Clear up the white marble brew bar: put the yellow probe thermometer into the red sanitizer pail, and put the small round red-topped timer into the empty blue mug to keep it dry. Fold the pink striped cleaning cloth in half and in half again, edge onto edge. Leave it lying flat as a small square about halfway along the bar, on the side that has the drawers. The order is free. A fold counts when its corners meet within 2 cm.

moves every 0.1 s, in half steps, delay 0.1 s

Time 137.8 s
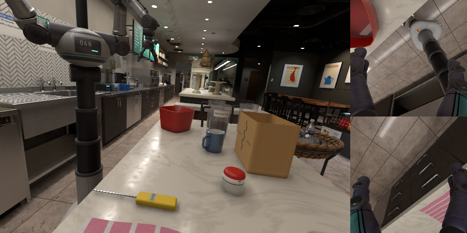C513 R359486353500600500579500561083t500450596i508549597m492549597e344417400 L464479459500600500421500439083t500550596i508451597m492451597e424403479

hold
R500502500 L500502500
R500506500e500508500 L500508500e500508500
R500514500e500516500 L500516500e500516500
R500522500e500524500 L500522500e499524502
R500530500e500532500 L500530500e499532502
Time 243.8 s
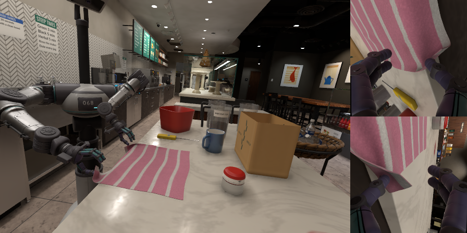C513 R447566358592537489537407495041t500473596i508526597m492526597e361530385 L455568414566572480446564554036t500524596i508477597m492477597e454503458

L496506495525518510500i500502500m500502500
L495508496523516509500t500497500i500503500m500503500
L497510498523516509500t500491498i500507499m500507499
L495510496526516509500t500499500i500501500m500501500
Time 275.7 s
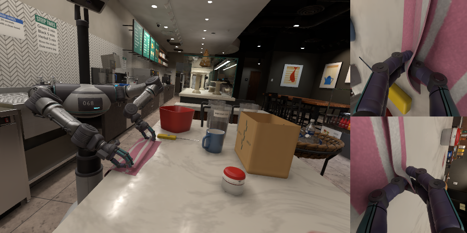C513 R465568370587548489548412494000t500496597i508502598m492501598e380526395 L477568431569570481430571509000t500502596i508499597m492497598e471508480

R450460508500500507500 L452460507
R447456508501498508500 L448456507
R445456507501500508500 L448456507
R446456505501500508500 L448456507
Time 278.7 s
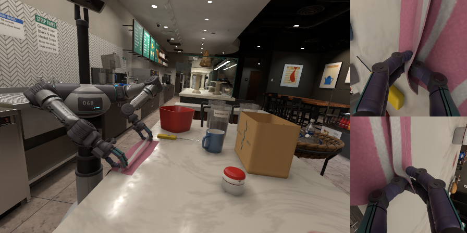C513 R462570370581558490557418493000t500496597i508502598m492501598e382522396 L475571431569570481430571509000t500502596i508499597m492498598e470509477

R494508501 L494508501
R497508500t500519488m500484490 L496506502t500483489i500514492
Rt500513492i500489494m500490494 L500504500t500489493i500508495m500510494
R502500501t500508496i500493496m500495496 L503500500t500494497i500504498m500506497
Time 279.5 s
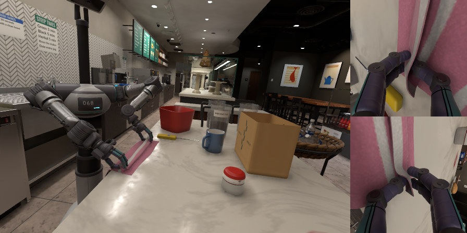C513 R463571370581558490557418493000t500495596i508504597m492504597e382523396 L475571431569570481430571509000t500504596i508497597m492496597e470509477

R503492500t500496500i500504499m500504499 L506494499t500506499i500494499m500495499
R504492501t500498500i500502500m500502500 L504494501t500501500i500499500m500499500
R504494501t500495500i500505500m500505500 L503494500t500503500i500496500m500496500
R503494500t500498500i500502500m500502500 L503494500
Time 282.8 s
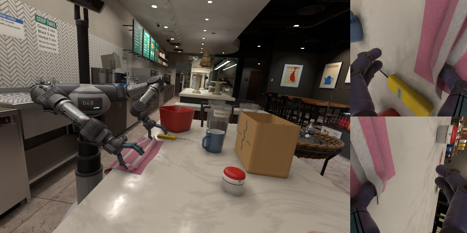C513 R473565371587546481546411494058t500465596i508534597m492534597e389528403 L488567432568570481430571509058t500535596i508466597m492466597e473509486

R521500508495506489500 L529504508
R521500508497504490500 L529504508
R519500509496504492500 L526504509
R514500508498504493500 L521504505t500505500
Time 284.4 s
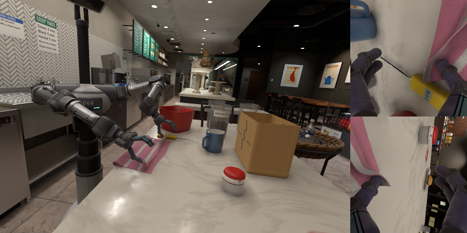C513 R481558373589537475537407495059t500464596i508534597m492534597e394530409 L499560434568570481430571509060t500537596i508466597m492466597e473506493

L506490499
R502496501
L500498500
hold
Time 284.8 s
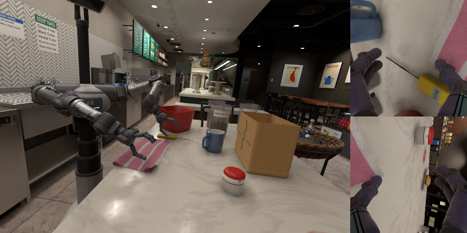C513 R482556373589537475537407495058t500464596i508534597m492534597e395531410 L500558434568570481430571509058t500535596i508466597m492466597e473506493

hold
R484494498 L495496496500494503500
R468486499 L490492490500490507500
R459476502500500500500 L485490487500486510500
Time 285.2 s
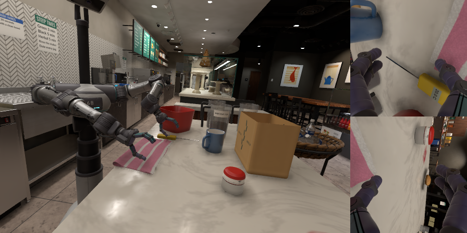C513 R480556373589537475537407495058t500464596i508534597m492534597e391524405 L499558433568571482428570507058t500535596i508466597m492466597e473505491

R446470503 L482486484502478514500
R432468502t500498500i500502500m500502500 L478482479501472518500
R427474499501498498500i500503500e417464451 L476482475500468520500
R426482496i500502500m500502500e419484455 L477484478500468520500
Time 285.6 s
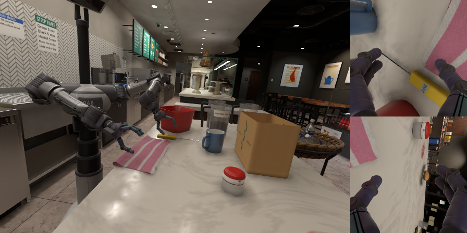C513 R467549373589537474537407495060t500464596i508535597m492535597e376513394 L495555429561579494421561495058t500535596i508466597m492466597e470503484

R429490492501496498500t500496500i500504500m500504500e421496462 L480488480500468520500
R430494491501496496500t500499500i500501500m500502500e425500470 L481490481499468522500
R432498488501496496500t500496500i500504500m500504500e429508475 L483494483496468519500
R435500487502496497500t500499500i500501500m500501500 L483496483494468515500t500499500i500501500m500501500
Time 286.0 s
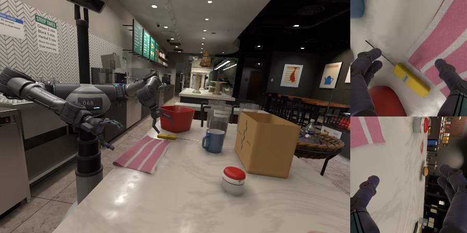C513 R452547371591535477535406496065t500461596i508538597m492538597e360513387 L491552425548587506416548474058t500535596i508466597m492466597e467504476

R437500488502496497500t500496500i500504500m500504500 L483500480492468514500t500497500i500503500m500504500
R438500487500496497500t500499500i500501500m500501500 L483502480491466513500t500492500i500507500m500508500
R438500487500496497500t500496500i500504500m500504500 L483504480489466512500t500499500i500501500m500501500
R441500489501498496500t500499500i500501500m500501500 L483506480488466513500t500496500i500504500m500504500
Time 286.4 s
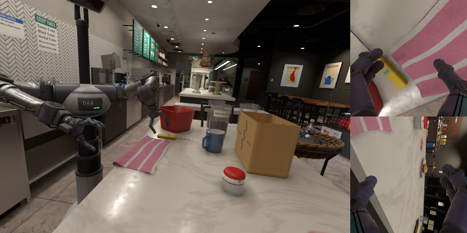C513 R439547368592533480533406496071t500458596i508540597m492541597e345515384 L487553421537592511421537451050t500531596i508470597m492470597e465505470

R450500491501498496500t500496500i500504500m500504500 L483508480489466515500t500502500i500498500m500498500
R461500492t500494500i500507500m500507500 L483510480491466513500i500499500
R478500496t500494500 L484512481489466512500t500501500
Rt500496500 L486512482489468512500i500501500m500499500
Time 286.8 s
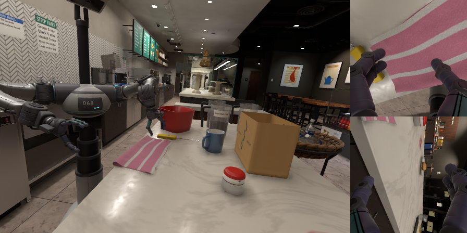C513 R429548366593531481531405496083t500453596i508547597m492547597e337517384 L483555416525596511433525430051t500532596i508469597m492470597e463508466

L486510485489468512500t500499500i500501500
L486510485491466513500m500501500
L486512485489466515500t500495500i500503500m500504500
L487512483488466513500t500499500i500501500m500502500
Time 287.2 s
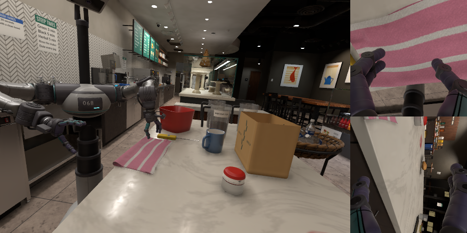C513 R429548366593531481531405496083t500450596i508549597m492549597e337517384 L480557413513599508451514414050t500531596i508470597m492470597e463511463

L487510483489466512500t500497500i500503500m500503500
L488510486491468513500t500492499i500507499m500507500
L489510487492472511500t500501500i500501500m500500501
L491506491494480508500t500502500i500499500m500499500
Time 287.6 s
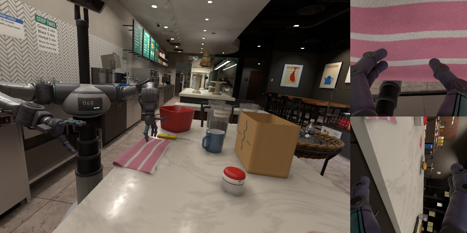C513 R429548366593531481531405496083t500450596i508549597m492549597e337517384 L478560409503600502472503404040t500525596i508475597m492474597e462514462

L494502495496490505500
L498500499i500498500
Lm500499500
hold
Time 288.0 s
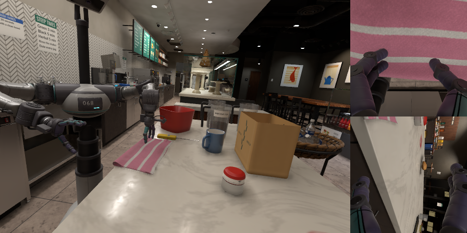C513 R429548366593531481531405496083t500450596i508549597m492549597e337517384 L477560408500600500479500402045t500529596i508472597m492472597e462514462

L500504500
L500522500
L500540503500504500500
L500544503
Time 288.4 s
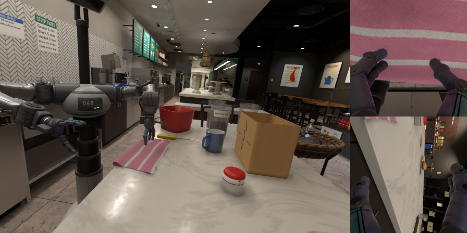C513 R429548366593531481531405496083t500450596i508549597m492549597e337517384 L477564408500600500478500402046t500529596i508472597m492472597e463515461

L500540500500504500500
L498532499
L499526502
L499514502
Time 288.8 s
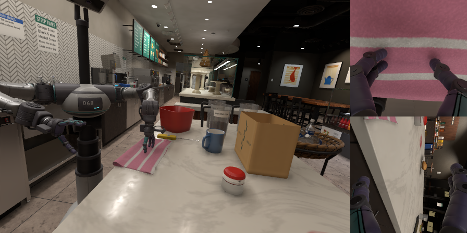C513 R429548366593531481531405496083t500450596i508549597m492549597e337517384 L477572408500600500476500403046t500529596i508472597m492472597e463519461

hold
L500502500
Lt500497500i500503500m500503500
Lt500491499i500507499m500507499
Lt500486498i500511499m500511499
Lt500487498i500511499m500511499
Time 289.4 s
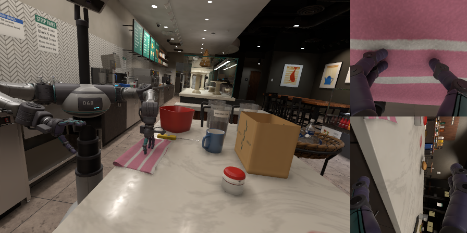C513 R429548366593531481531405496083t500450596i508549597m492549597e337517384 L477573408500600500476500403039t500525596i508475596m492475596e463520461

Lt500487497i500511498m500511498
Lt500493499i500507499m500507499
Lt500498500i500503500m500504500
L500500500t500505501i500497501m500498501
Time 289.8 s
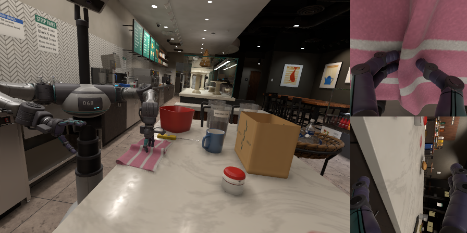C513 R429548366593531481531405496083t500450596i508549597m492549597e337517384 L477573408500600500476500403015t500512593i508486595m492486595e463520461

Lt500509502i500493502m500493502
Lt500510502i500492501m500492501
Lt500508502i500492502m500492502
Lt500506501i500493501m500493501
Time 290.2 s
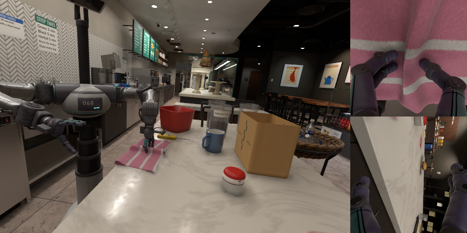C513 R429547366593531481531405496083t500450596i508549597m492549597e337517384 L477573408500600500476500403025t500518595i508483596m492483596e463520461

Li500494501
Li500497501m500497501
Lt500499500i500501500m500501500
Lt500491498i500507499m500507499
Lt500484496i500512497m500512497
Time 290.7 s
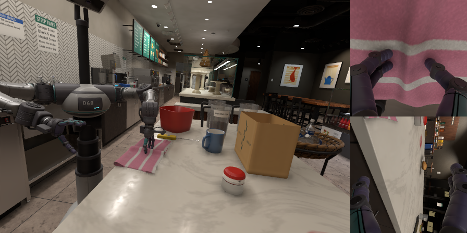C513 R429548366593531481531405496083t500450596i508549597m492549597e337517384 L477572408500600500476500403032t500522596i508479596m492479597e463520461

Lt500482495i500514497m500514497
Lt500486495i500512497m500512497
Lt500492497i500508498m500509498
Lt500495499i500506499m500507499
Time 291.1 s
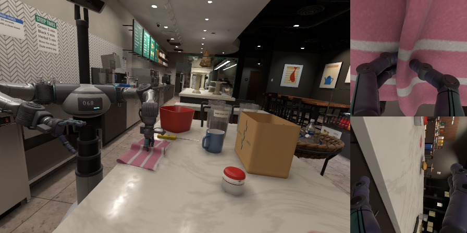C513 R429548366593531481531405496083t500450596i508549597m492549597e337517384 L477573408500600500476500403002t500505591i508492594m492492594e463520461

Lt500499502i500502501m500503501
Lt500495499i500505499m500505499
Li500505499m500506499
Lt500492497i500508498m500508497
Lt500492496i500508497
Lt500491496i500508497m500509496
Li500509496
hold
Lt500491495m500510496
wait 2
L500480497494498498500t500490495
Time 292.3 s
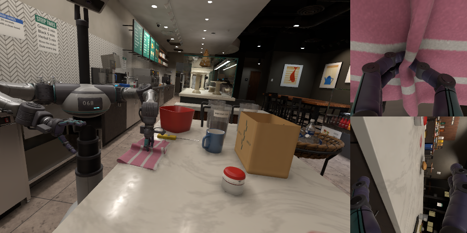C513 R429548366593531481531405496083t500450596i508549597m492549597e337517384 L477573408500600500476500403000t500505593i508494595m492494595e463520461

L500458497488498499500
L499438494483496500500
L499426492480496500500
L499422492480496500500i500509496
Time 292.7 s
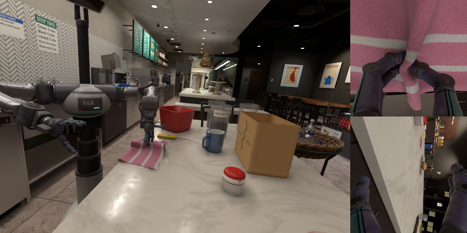C513 R429548366593531481531405496083t500450596i508549597m492549597e337517384 L477563407501600491478491403000t500504593i508494595m492494595e465513466

L498422489480496500500
L497428480478494499500
L495438469476494500500
L495448456473494500500m500509496
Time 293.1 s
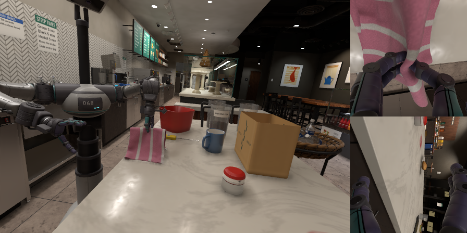C513 R429547366593531481531405496083t500450596i508549597m492549597e337517384 L477549404502597477481478404000t500504593i508495595m492494595e465508468

L493458445468494499500
L492468437464492498500
L492474430463492500500t500490495
L493476425463492500500
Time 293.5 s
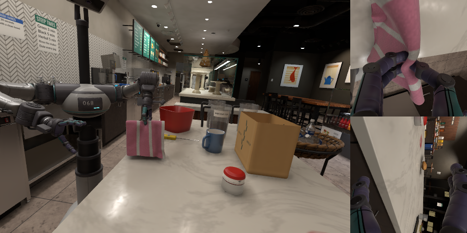C513 R429548366593531481531405496083t500450596i508549597m492549597e337517384 L475539391505588453486454412000t500504593i508495595m492495595e462507464

L489478423464492498500m500509496
L489478423466492500500i500509496
L491478424466492500500
L493482435468494499500t500490494
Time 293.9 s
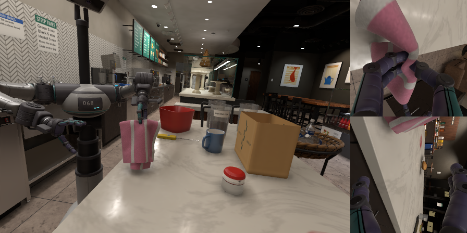C513 R429548366593531481531405496083t500450596i508549597m492549597e337517384 L474535376508575435490436424000t500504594i508495595m492495595e457510457

L494486451476496500500
L497492473487496501500
L499496492496498499500
L500498500
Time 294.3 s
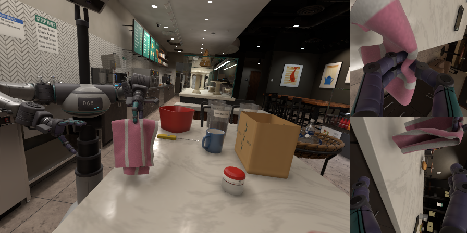C513 R429548366593531481531405496083t500450596i508549597m492549597e337517384 L473532365511563423492423436000t500504594i508495595m492495595e447515448

hold
hold
hold
hold
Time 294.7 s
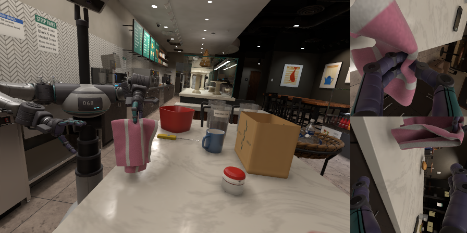C513 R429548366593531481531405496083t500450596i508549597m492549597e337517384 L473531365511563423492423436000t500504594i508495595m492495595e447515449

hold
hold
hold
hold
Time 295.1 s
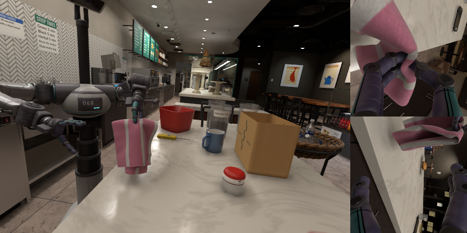C513 R429548366593531481531405496083t500450596i508549597m492549597e337517384 L473531365511563423492423436000t500504594i508495595m492495595e447515449

hold
hold
hold
hold
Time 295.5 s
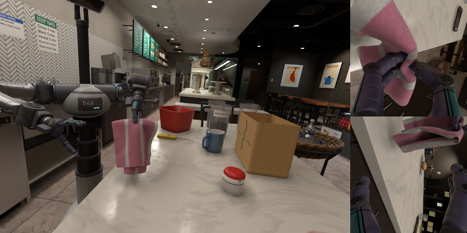C513 R429548366593531481531405496083t500450596i508549597m492549597e337517384 L473531365511563423492423436000t500504594i508495595m492495595e447515449

hold
hold
hold
hold
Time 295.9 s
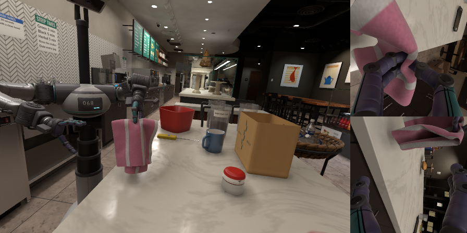C513 R429548366593531481531405496083t500450596i508549597m492549597e337517384 L473531365511563423492423436000t500504594i508495595m492495595e447515449

hold
hold
hold
hold
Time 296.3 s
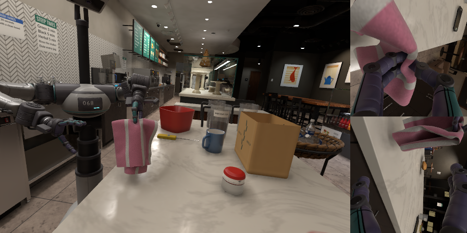C513 R429548366593531481531405496083t500450596i508549597m492549597e337517384 L473531365511563423492423436000t500504594i508495595m492495595e447515449

hold
hold
hold
hold
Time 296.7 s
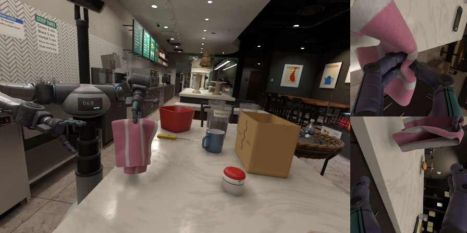C513 R429548366593531481531405496083t500450596i508549597m492549597e337517384 L473531365511563423492423436000t500504594i508495595m492495595e447515449

hold
hold
hold
hold
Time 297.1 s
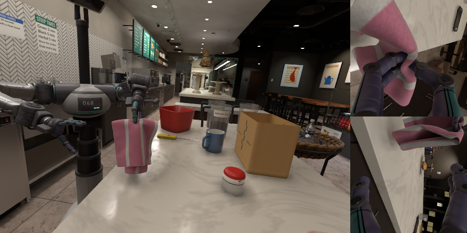C513 R429548366593531481531405496083t500450596i508549597m492549597e337517384 L473531365511563423492423436000t500504594i508495595m492495595e447515449

hold
hold
hold
hold
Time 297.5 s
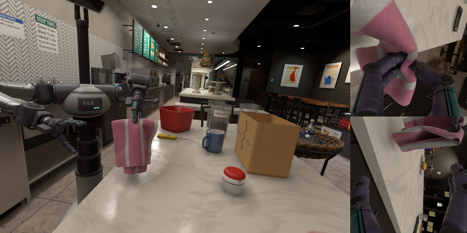C513 R429548366593531481531405496083t500450596i508549597m492549597e337517384 L473531365511563423492423436000t500504594i508495595m492495595e447515449

hold
hold
hold
hold
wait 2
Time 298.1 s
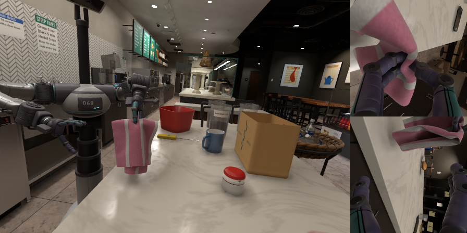C513 R429548366593531481531405496083t500450596i508549597m492549597e337517384 L473531365511563423492423436000t500504594i508495595m492495595e447515449

L503498517509502501500
L506498536518504503500
L510498554526506504500
L510500564534506505500
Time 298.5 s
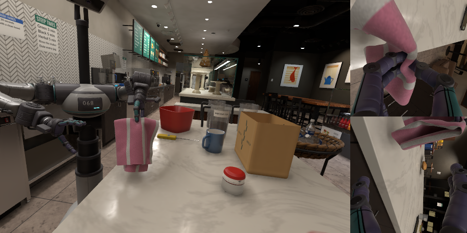C513 R429548366593531481531405496083t500450596i508549597m492549597e337517384 L474531370509569428492429430000t500504594i508495595m492495595e450513451

L510500567537508507500
L509498569537508507500
L509498569535508506500
L510500567535508506500
